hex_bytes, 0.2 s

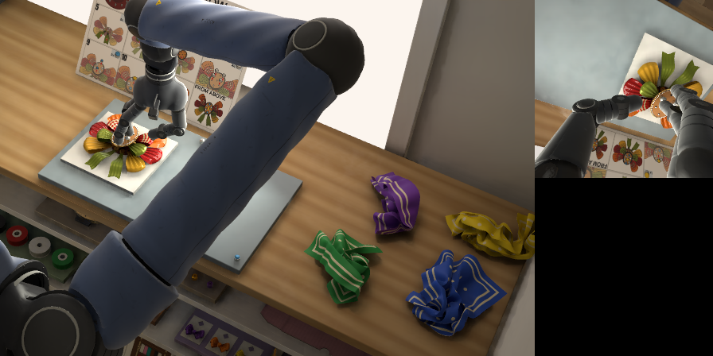R -122 1322 1331, 0 100 0, -99 0 16, 43, tips 0 16 158, 15 88 179, -15 74 178. Camera 1416, 6 73 68, 100 -8 0

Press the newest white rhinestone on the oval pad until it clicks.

82C80E7FD800800800B7E800800800800800800800800800
